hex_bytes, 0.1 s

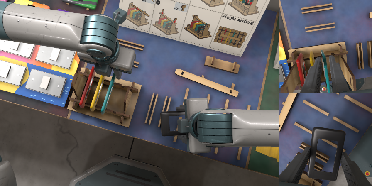R 138 913 108, -12 98 15, 6 16 -99, 69. L -55 867 242, 6 100 -2, 96 -6 -28, 18. Base. Camera 1001, 2 98 21, 100 -2 0

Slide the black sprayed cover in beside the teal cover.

76875279C8A875366388A7FE87C7666CF7FB800CB6800800800
